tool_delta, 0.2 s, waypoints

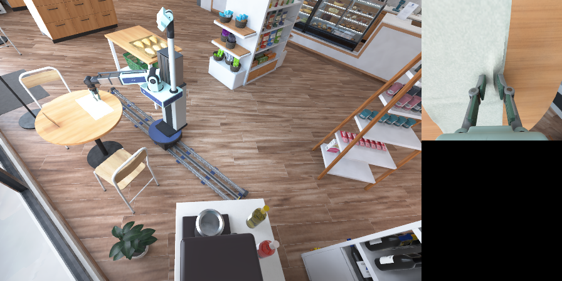R -1056 1394 1565, 2 100 2, 64 -3 77, 24. Base. Camera 1411, 8 78 62, 99 -11 0

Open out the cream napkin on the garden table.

R500497500497500500490
